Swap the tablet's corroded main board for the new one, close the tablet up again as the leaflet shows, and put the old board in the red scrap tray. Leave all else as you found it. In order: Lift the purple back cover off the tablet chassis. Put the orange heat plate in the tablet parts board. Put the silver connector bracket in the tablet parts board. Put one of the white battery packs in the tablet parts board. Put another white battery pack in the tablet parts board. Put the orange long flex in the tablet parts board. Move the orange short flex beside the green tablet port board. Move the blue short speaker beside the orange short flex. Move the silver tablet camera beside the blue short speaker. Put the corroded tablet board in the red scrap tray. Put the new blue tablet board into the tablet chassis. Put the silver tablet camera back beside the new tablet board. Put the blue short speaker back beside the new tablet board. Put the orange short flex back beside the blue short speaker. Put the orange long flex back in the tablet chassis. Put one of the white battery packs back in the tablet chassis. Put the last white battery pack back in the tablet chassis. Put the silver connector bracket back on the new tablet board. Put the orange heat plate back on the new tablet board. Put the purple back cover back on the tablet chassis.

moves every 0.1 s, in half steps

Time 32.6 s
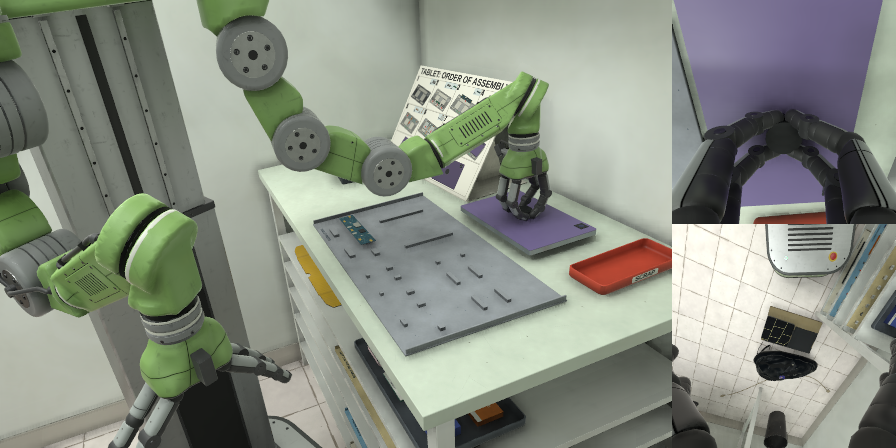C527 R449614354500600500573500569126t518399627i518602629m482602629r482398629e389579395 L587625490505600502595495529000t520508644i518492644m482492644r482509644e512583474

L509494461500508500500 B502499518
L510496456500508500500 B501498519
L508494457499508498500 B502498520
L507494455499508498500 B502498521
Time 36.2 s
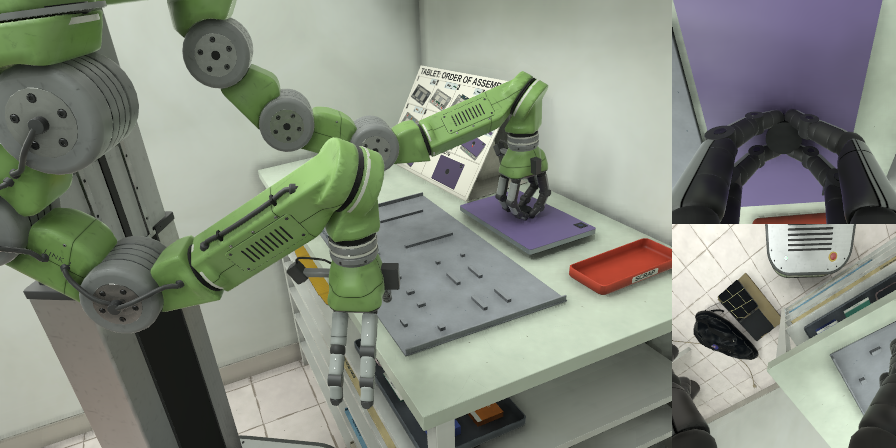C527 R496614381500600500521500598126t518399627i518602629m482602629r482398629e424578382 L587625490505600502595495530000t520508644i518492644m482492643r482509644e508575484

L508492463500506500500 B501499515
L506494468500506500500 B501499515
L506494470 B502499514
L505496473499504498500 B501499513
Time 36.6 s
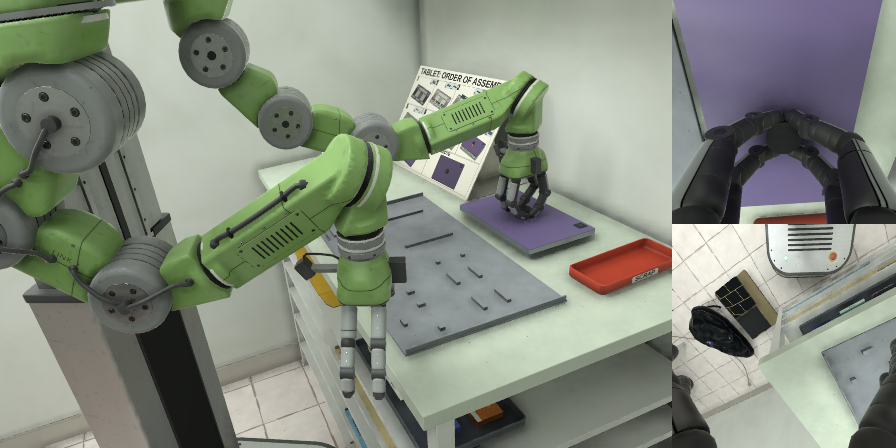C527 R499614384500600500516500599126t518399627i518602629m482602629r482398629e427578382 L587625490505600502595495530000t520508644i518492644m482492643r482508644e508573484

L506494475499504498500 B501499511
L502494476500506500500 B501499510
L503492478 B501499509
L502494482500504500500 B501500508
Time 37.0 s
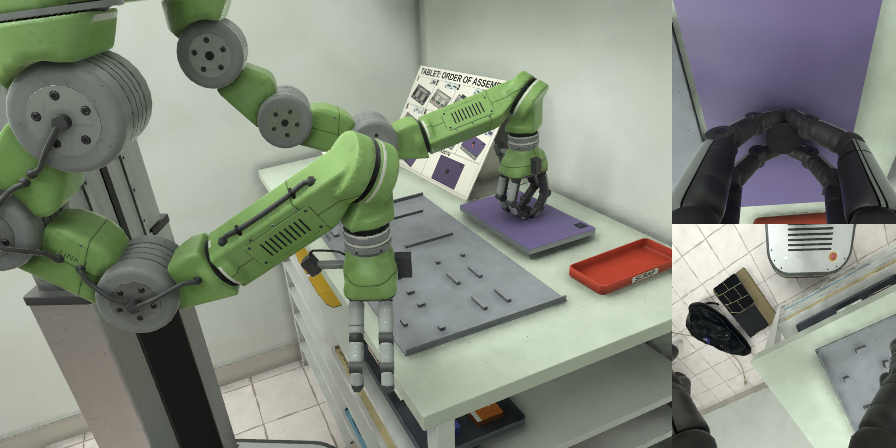C527 R501614386500600500513500599126t518399627i518602629m482602629r482398629e428578382 L587625490505600502595495530000t520508644i518492644m482492643r482508644e508572484

L501494485 B500500507
L500494487 B500500505
L501494491 B500499504
L500492494 B501500503
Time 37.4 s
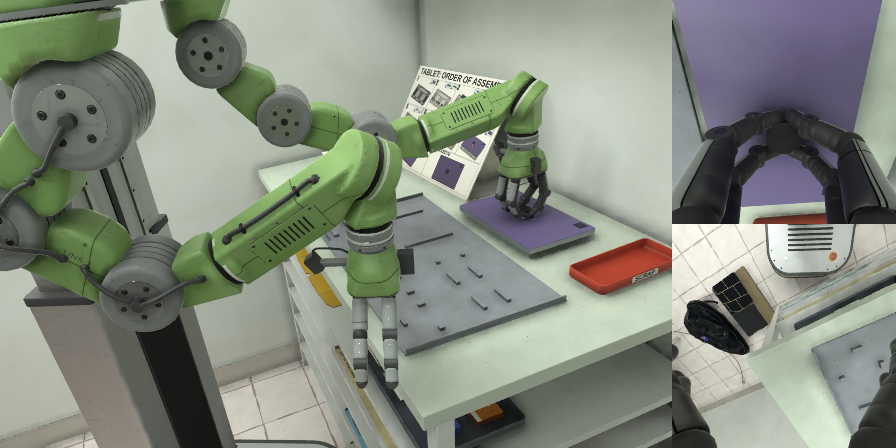C527 R502614388500600500512500599126t518399627i518602629m482602629r482398629e429578382 L587625491505600501595495530000t520508644i518492644m482492643r482508644e508572485

L498494494502502499500
L498496494
L500496494500502500500 B500499501
L498494490 B500499504
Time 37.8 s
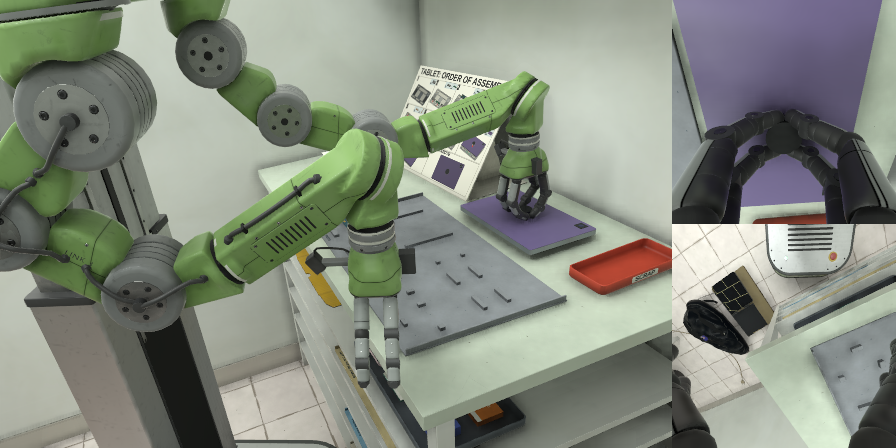C527 R502614388500600500511500599126t518399627i518602629m482602629r482398629e430579382 L588625490505600502595495529000t520508644i518492644m482492643r482508644e508572484

L499492485500502500500 B501499506
L500494483 B501500507
L501494480499504498500 B502500508
L502496476500506500500 B502499510
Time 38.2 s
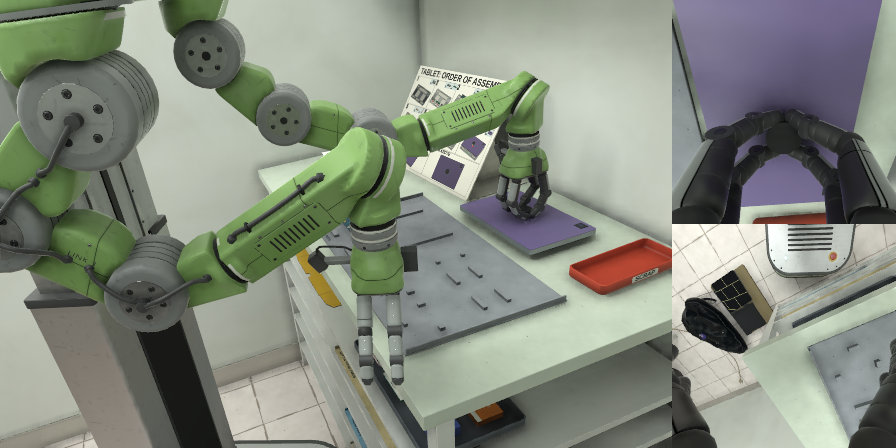C527 R503614389500600500510500600126t518399627i518602629m482602629r482398629e431579382 L587625490505600502595495530000t520508644i518492644m482492643r482508644e508571484

L503494473500506500500 B502499512
L504494469500504500500 B502499514
L503494467499506498500 B503499515
L502494465499506498500 B503499516
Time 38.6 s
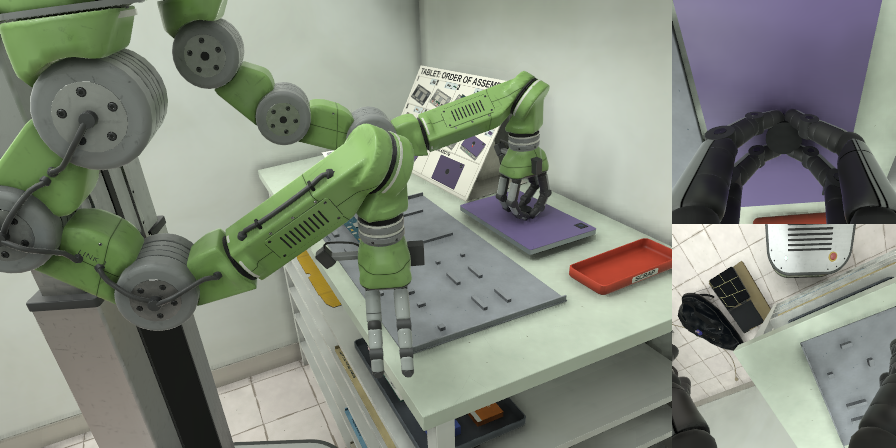C527 R506614392500600500506500600126t518399627i518602629m482602629r482398629e434578382 L587625490505600502595495530000t520508644i518492644m482492643r482508644e508571485

L504494464500506500500 B503499516
L505494462500506500500 B503498517
L505494460500508500500 B504498518
L504494458500508500500 B504499519
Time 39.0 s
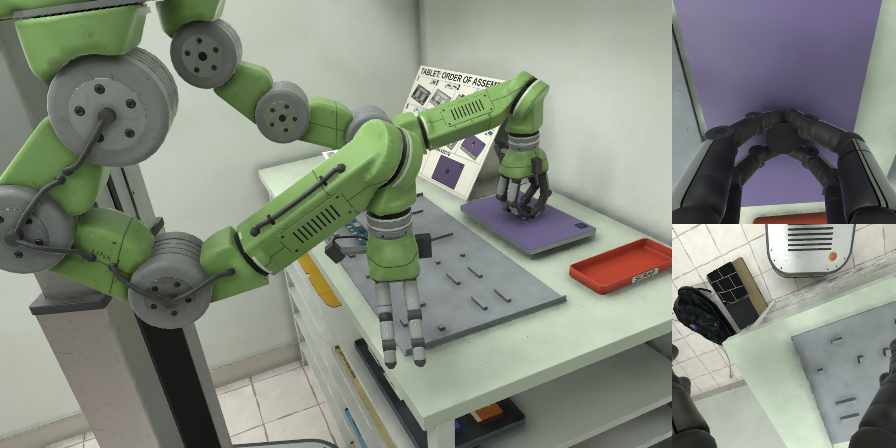C527 R509614396500600500501500600126t518399627i518602629m482602629r482398629e438578382 L587625490505600502595495530000t520508644i518492644m482492643r482508644e507569485

L504494458500508500500 B503499518
L505496460500508500500 B503498518
L505494460499508498500 B503498518
L505492460499506498500 B504499518
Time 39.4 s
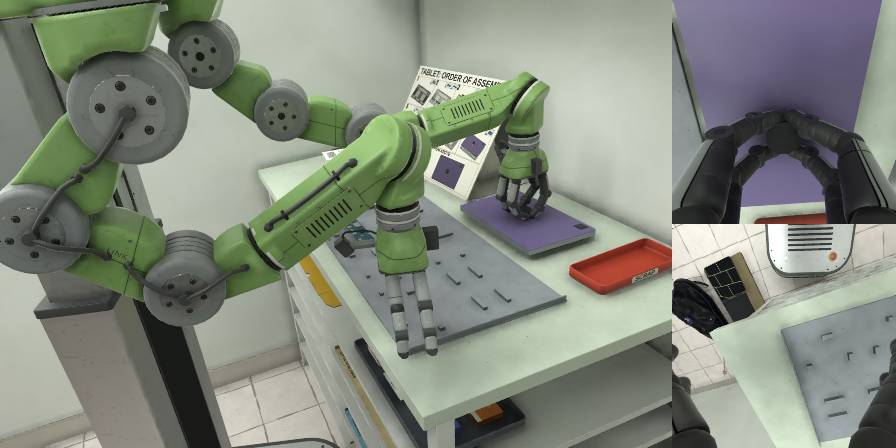C527 R512614400500600500496500600126t518399627i518602629m482602629r482398629e442578382 L587625490505600502596495529000t520508644i518492644m482492643r482508644e507568485

L505494462500506500500 B503499517
L504494464500506500500 B503499517
L503496467500506500500 B503499516
L502494470499506498500 B503499514
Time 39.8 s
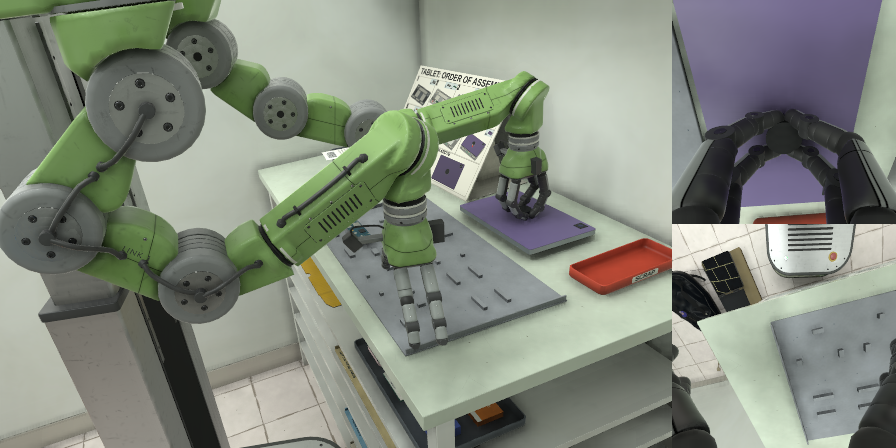C527 R515614404500600500491500600126t518399627i518602629m482602629r482398629e445578383 L587625490505600502595495530000t520508644i518492644m482492643r482508644e507567485

L503494473500506500500 B502499512
L501494474500504500500 B502499512
L502492476500504500500 B502499511
L500494483 B502499508
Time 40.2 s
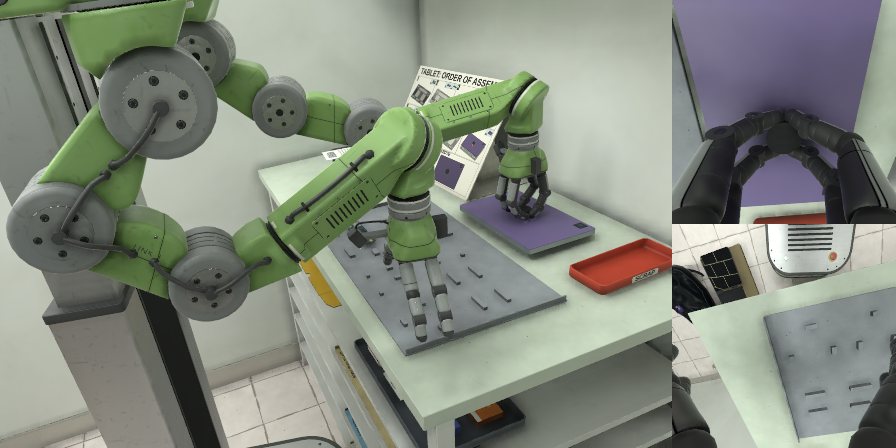C527 R517614407500600500487500599126t518399627i518602629m482602629r482398629e448578384 L587625490505600502595495530000t520508644i518492644m482492643r482508644e507566486

L502494487499502498500 B501499506
L498494490499502498500 B501500505
L497494492
hold
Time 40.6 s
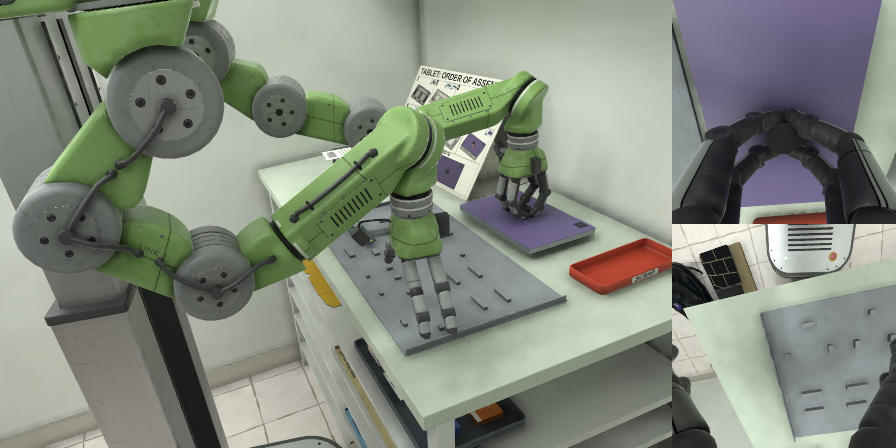C527 R517614408500600500486500599126t518399627i518602629m482602629r482398629e449578384 L587625490505600501595495530000t520508644i518492644m482492643r482508644e507566486

hold
hold
hold
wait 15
L499494496 B500500501
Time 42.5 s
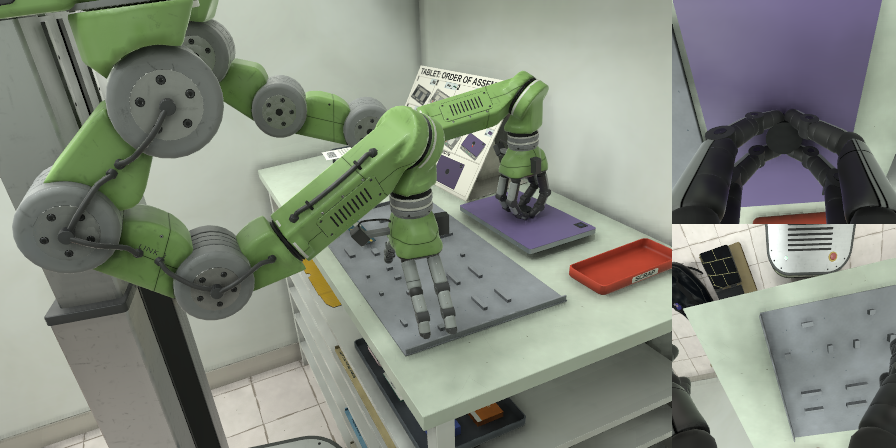C527 R517614408500600500486500599126t518399627i518602629m482602629r482398629e449578384 L587625490505600501595495530000t520508644i518492644m482492643r482508644e507566486

L500494489500502500500 B500500504
L503494480500504500500 B500499508
L507496472500506500500 B500499512
L509496465500506500500 B500499516
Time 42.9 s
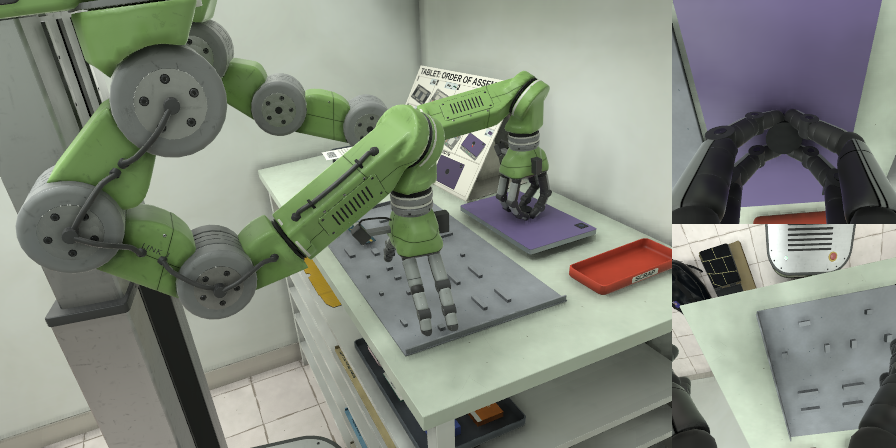C527 R518614410500600500484500599126t518399627i518602629m482602629r482398629e450578384 L587625490505600501595495529000t520508644i518492644m482492643r482508644e507564485

L511494460499508498500 B501499519
L512494455499508498500 B501498521
L513494453500508500500 B501498522
L514494450500508500500 B500498522
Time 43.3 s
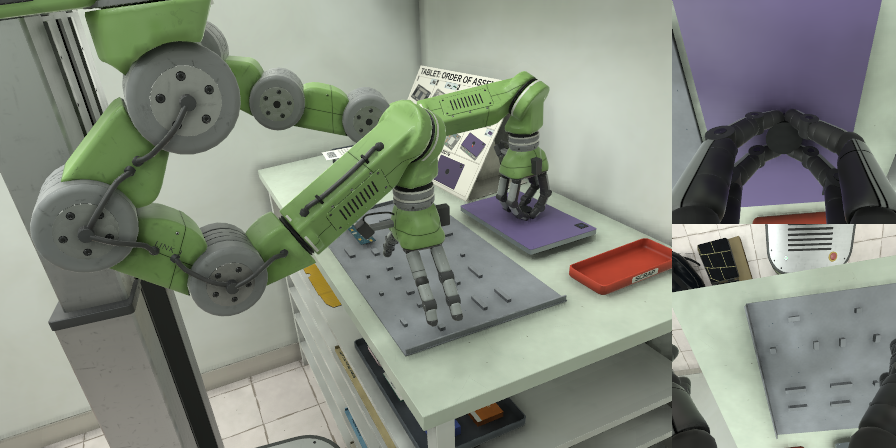C527 R519614415500600500478500598126t518399627i518602629m482602629r482398629e453578385 L587625490505600501595495530000t520508644i518492644m482492643r482508644e507560486

L514492450500510500500 B500498522
L513492453499510498500 B500498522
L510492458499508498500 B501499520
L508496463500506500500 B501499517
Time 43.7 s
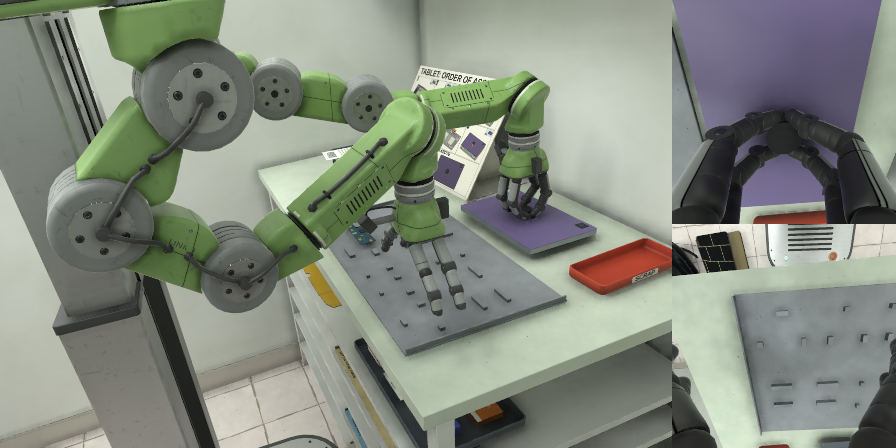C527 R520614420500600500472500596126t518399627i518602629m482602629r482398629e456578387 L587625490505600501595495529000t520508644i518492644m482492643r482508644e507554486

L506494470500506500500 B500499514
L504492477 B500499512
L501494485 B500500507
L498492494
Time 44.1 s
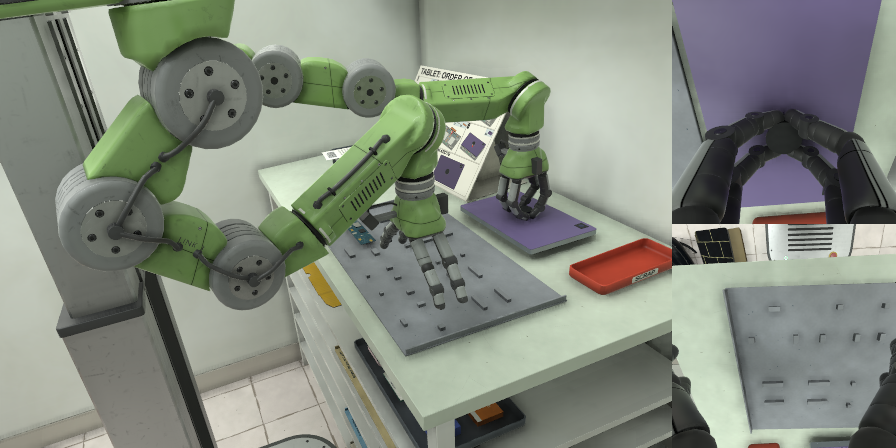C527 R521614423500600500469500595126t518399627i518602629m482602629r482398629e458578387 L588625490505600501595495530000t520508644i518492644m482492643r482508644e509547486

hold
hold
hold
hold
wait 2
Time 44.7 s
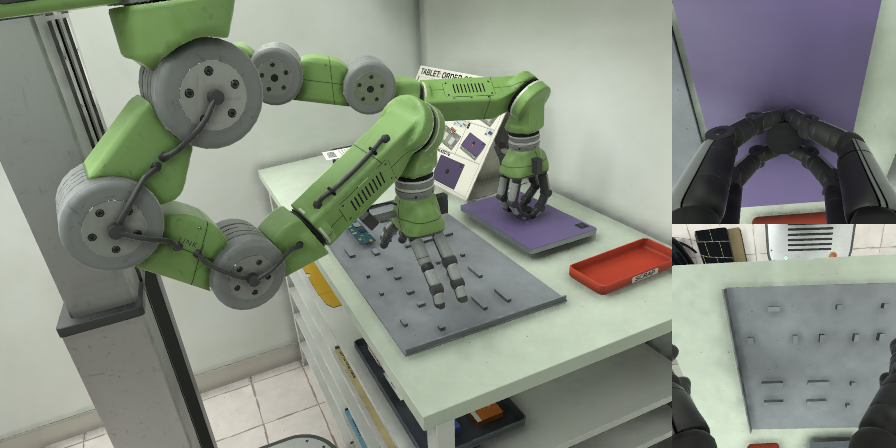C527 R521614423500600500469500595126t518399627i518602629m482602629r482398629e457578387 L588625490505600501595495530000t520508644i518492644m482492643r482508644e509546486

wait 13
R500498500500498500500t500502501i500498502m500498502r500502502
R503498503500496500500t500509505i500487509m500487509r500513509
R510500503500492500500t500502501i500497502m500497502r500503502 L494496500
R515500505500486500500t500509506i500485509m500485509r500515509
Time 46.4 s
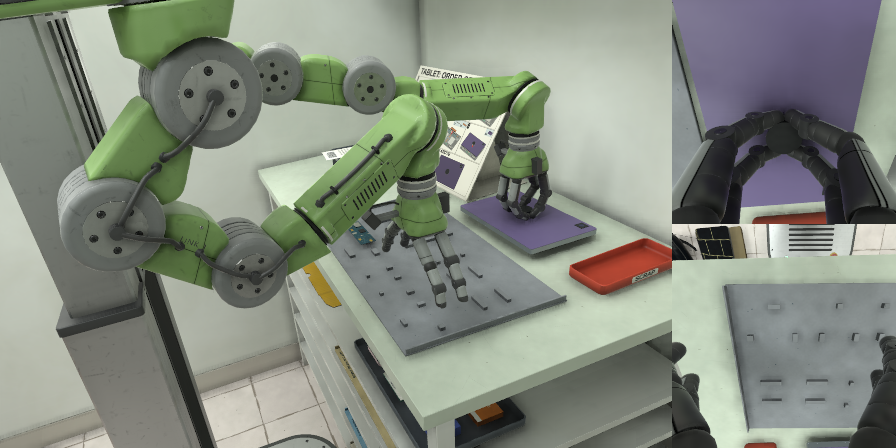C527 R522614423499600500466500594126t518405631i518595634m482595634r482405634e459578388 L587625490505600501595495530000t520508644i518492644m482492643r482508644e509547486

R524500506499480498500t500497498i500504496m500504496r500496496 L494496500
R531500508499476498500t500498499
R538498510500472500500 L494496500
R543496512502468499500 L494496500502500499500
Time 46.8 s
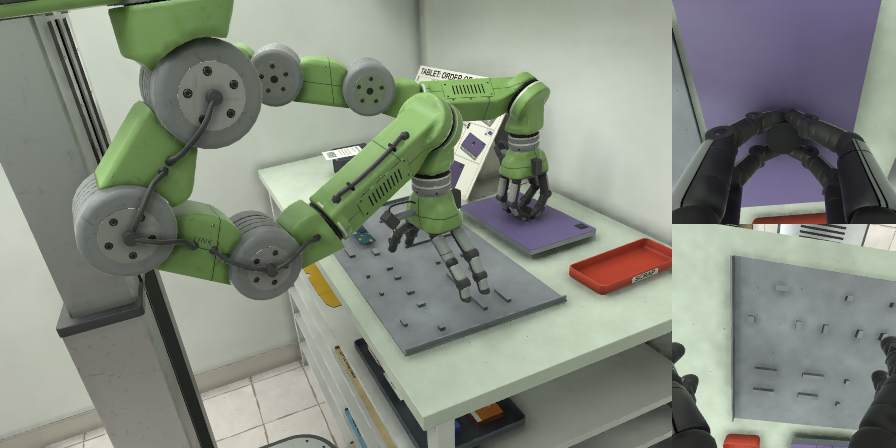C527 R528614425499600499451500587126t518403630i518596632m482596632r482404632e464577391 L587625490505600501595495530000t520508644i518492644m482492643r482508644e508547486

R548496515501464497500
R550498516501462497500 L493496498501502497500
R550500516499462498500
R550500516499462498500 L493498498
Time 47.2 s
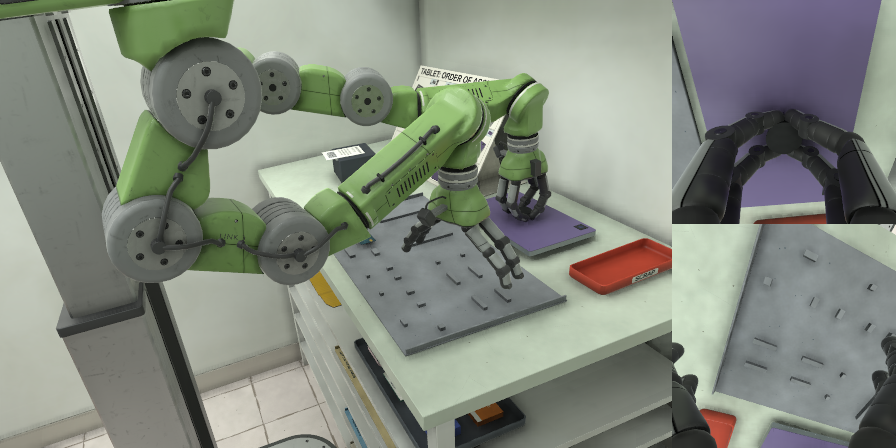C527 R539614428499600499430500571126t518402630i518597632m482597632r482403632e473575395 L587626490506600502595494529000t520508644i518492644m482492643r482508644e507552485

R551500518501460497500
R553498517501460497500
R554498519501460497500 L496496499
R552500521501462497500 L494496500502500499500
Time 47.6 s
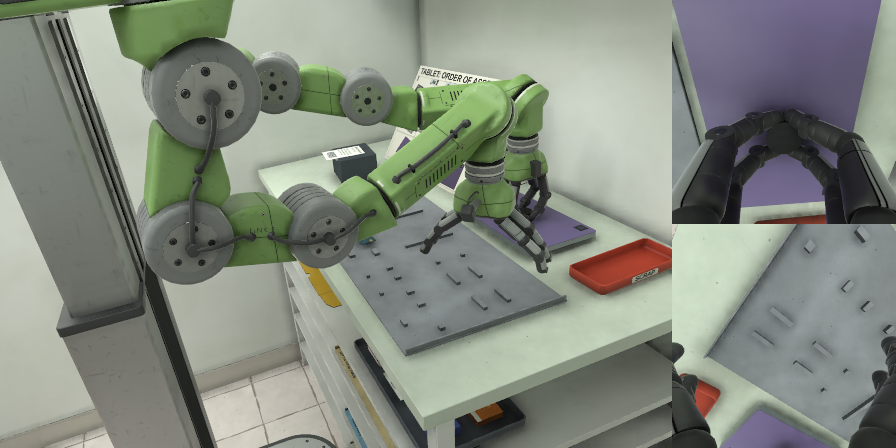C527 R550615432499600499412500548126t518402630i518597632m482597632r482403632e484573400 L587626490506600502595494529000t520508644i518492644m482492643r482508644e507551485

R551500524501462497500
R548500527499462498500 L493496498
R546500528501460497500
R546502528501460497500
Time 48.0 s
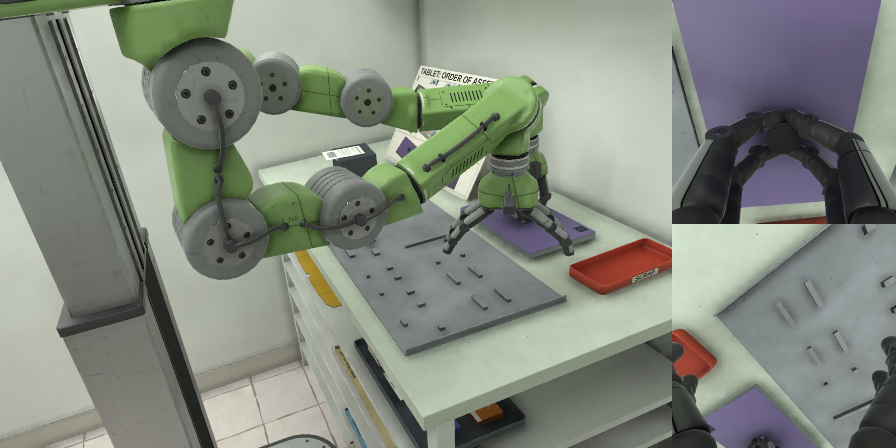C527 R561615437499600499402500522126t518402630i518597632m482597632r482403632e494570405 L587627490506600503595493529000t520508644i518492644m482492643r482508644e507552485

R546502528502460499500
R543502531502462499500
R542502534501462497500
R541504536501460496500
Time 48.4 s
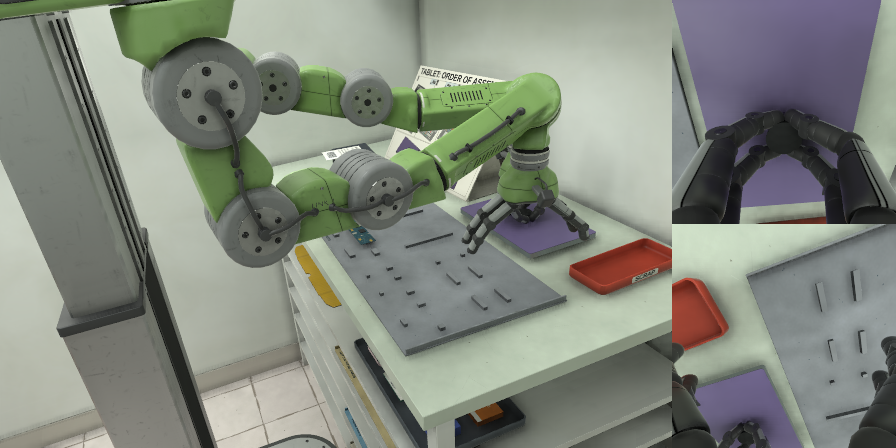C527 R571616443499600500400499494126t518402630i518597632m482597632r482403632e503566410 L587627490506600503595493529000t520508644i518492643m482492643r482508644e507552485

R540504539501460497500
R536504540501464497500
R536504540501474497500
R536506540501484497500
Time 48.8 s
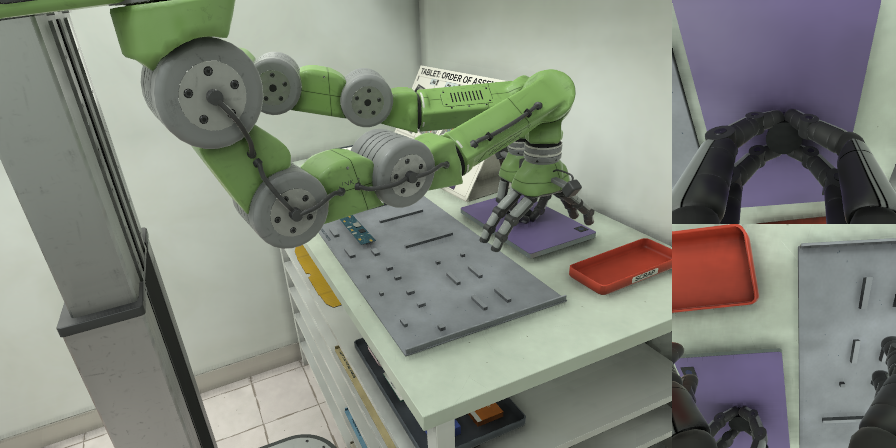C527 R580618451499600499405499469126t518402630i518597632m482597632r482403632e512561416 L587627490506600503595493529000t520508644i518492643m482492643r482508644e507552485

R535504538
R534504536
R531504532
R525502527
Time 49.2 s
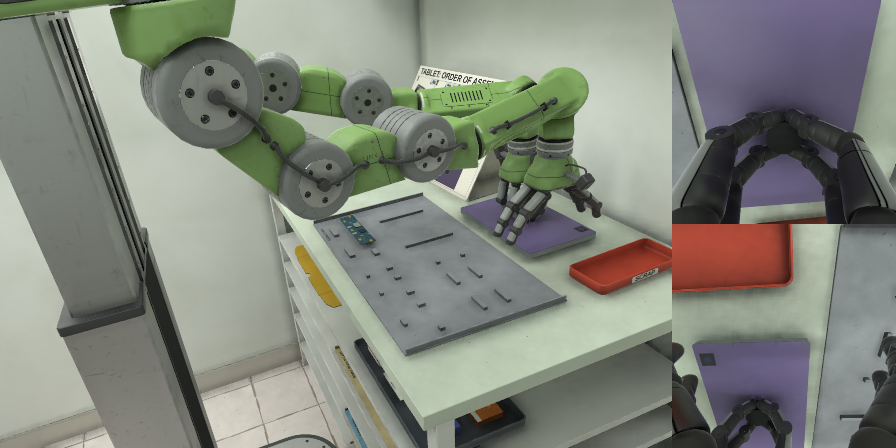C527 R588619458499600499406499467126t518402630i518597632m482597632r482403632e520555422 L587627490506600503595493529000t520508644i518492643m482492643r482508644e507552485

R516502522
R512500517
R506500511
R502498506
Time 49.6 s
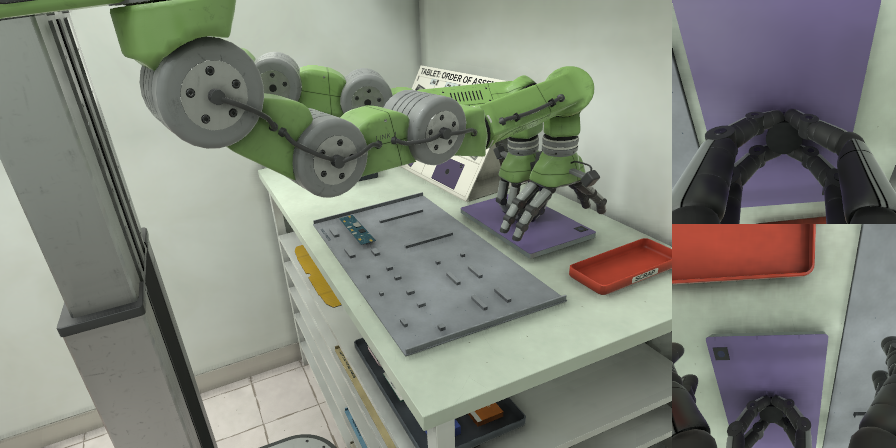C527 R591619462500600500406500467126t518402630i518597632m482597632r482403632e524551425 L587627490506600503595493529000t520508644i518492643m482492643r482508644e507552485

R499498503
hold
hold
hold
hold
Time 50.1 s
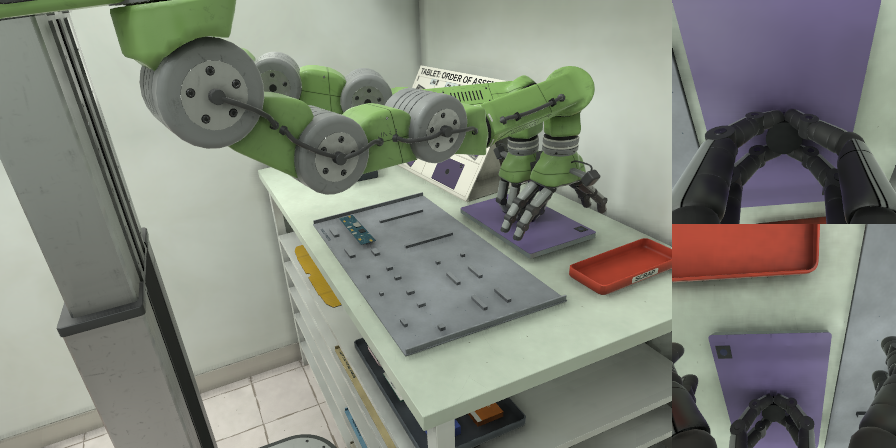C527 R592620463500600500406500467126t518402630i518597632m482597632r482403632e524551425 L587627490506600503595493529000t520508644i518492643m482492643r482508644e507552485

hold
R492496496
R490496497
R492496496
hold
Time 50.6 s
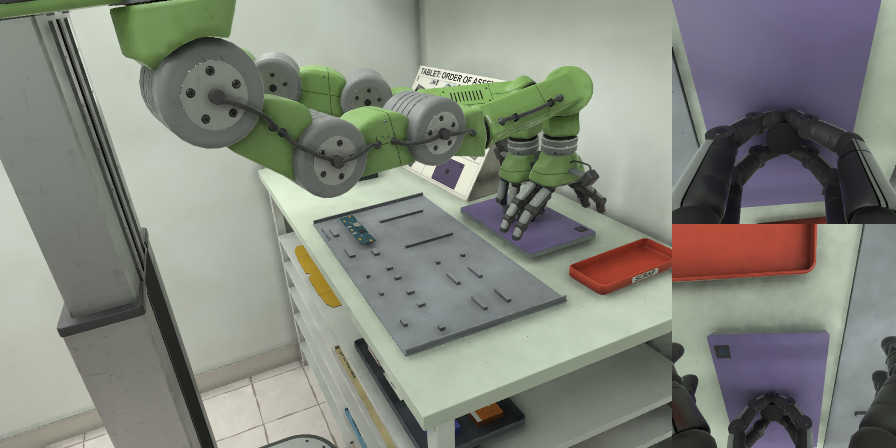C527 R591619462500600500406500467126t518402630i518597632m482597632r482403632e523552425 L587627490506600503595493529000t520508644i518492643m482492643r482508644e507552485

hold
hold
hold
R496496499e505494502 L494492500e500506500
Re505498502 Le498516501
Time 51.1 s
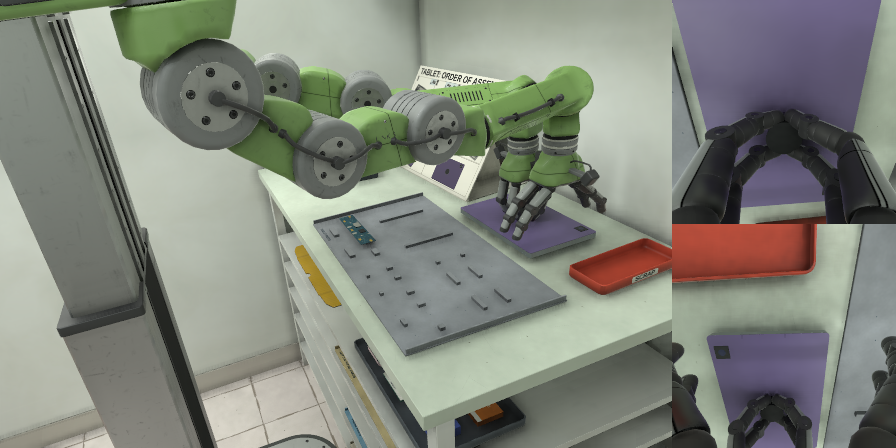C527 R591619462500600500406500467126t518402630i518597632m482597632r482403632e524551425 L587626490506600503595493529000t520508644i518492643m482493643r482508644e507553485

Re504506501 Le498522501
Re503512501 Le498524501
R495496498e504514501 Le500528500
Re504514501 Le503526501
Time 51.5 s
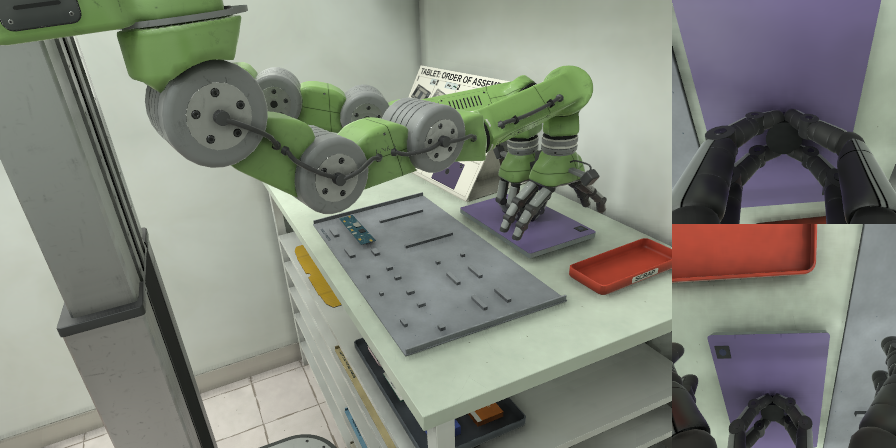C527 R591619462500600500406500467126t518402630i518597632m482597632r482403632e523554424 L587626490506600503595493529000t520508644i518492643m482493643r482508644e506560485

Re505514502 Le503522501
Re505512502 Le504518501
Re505510502 Le504514501
Re505508502 Le504510501
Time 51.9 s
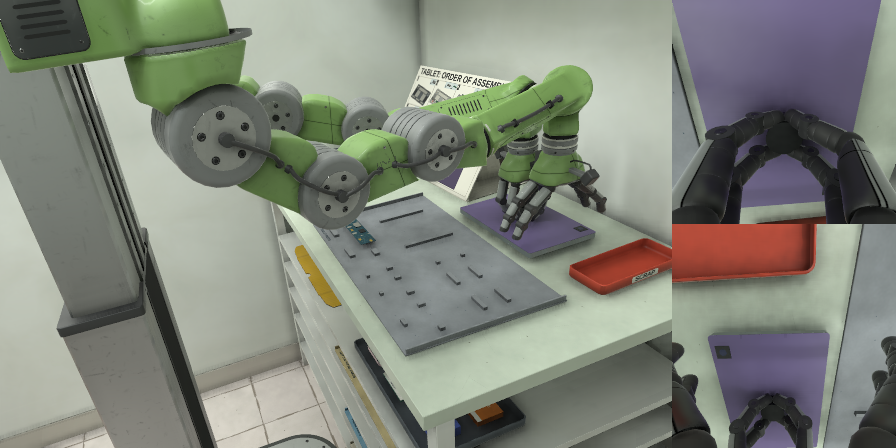C527 R591619462500600500406500467126t518402630i518597632m482597632r482403632e523558424 L587626490506600503595493529000t520508644i518492643m482493643r482508644e506565485

Re505506502 L496492499e504506501
Re505504502 Le504504501
Re505504502 Le504502501
Re505502502 Le504500501
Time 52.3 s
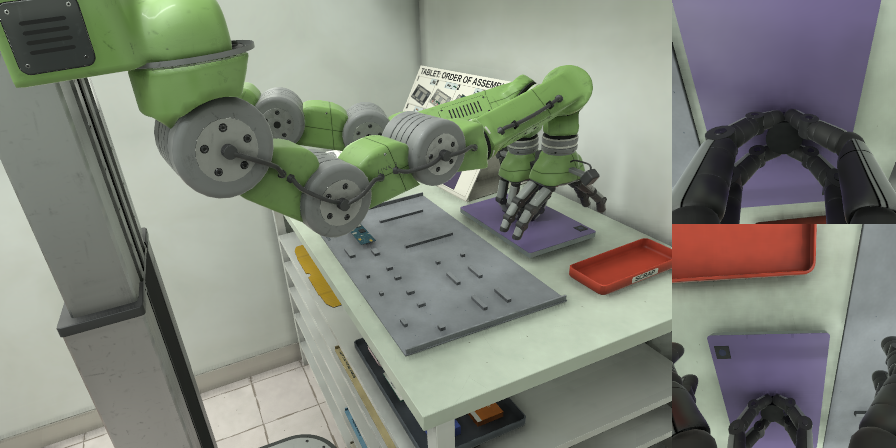C527 R591619462500600500406500467126t518402630i518597632m482597632r482403632e524559424 L587626490506600503595493529000t520508644i518492643m482493643r482508644e506568485

Re505502502 Le503500501
Re505502502 Le503500501
Re505502502 Le503498501
Re505500502 Le503496501
